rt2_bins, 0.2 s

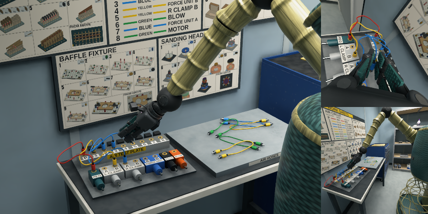R 849 83 151, 61 39 -69, 65 -74 17, 12. Base. Camera -415 922 931, 72 -57 -41, -63 -78 -2

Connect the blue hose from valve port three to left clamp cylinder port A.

0 122 136 132 146 113 111 255 128 128 128
